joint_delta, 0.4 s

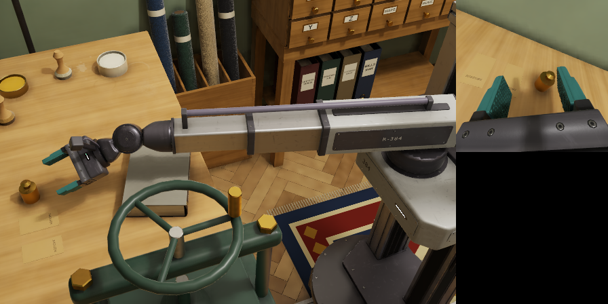R joints 16 145 148 43 -25 103, 891 -187 114, 95 2 -30, 18 -85 50, 66. Torso joints 579. Base. Camera 797 675 1024, -24 -64 -73, -94 35 0

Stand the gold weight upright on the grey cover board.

R508527527288422958500 B500500500
